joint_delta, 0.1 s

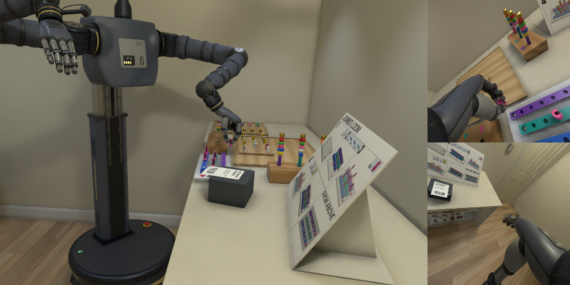R joints 67 97 -48 130 78 -77 46, 415 -400 351, 0 0 -100, 98 -18 0, 96, tips 15 -30 113, 21 123 113, 4 124 114, -13 124 110, -29 118 91. L joints 82 34 -111 108 44 -92 130, 511 187 90, 1 2 -100, -69 -72 -2, 4, tips 16 -36 124, 24 -55 126, 7 -54 126, -10 -41 59, -22 -41 54. Torso joints 749. Base. Camera 1311 -761 410, -66 70 -26, 72 69 4

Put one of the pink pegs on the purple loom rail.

R499500499501499502501500t500500500i500500500m500499500r500500500l500501499 L482454500478492498507496t500495498i499503499m500503499r500500500l501500500 T501 B500500500
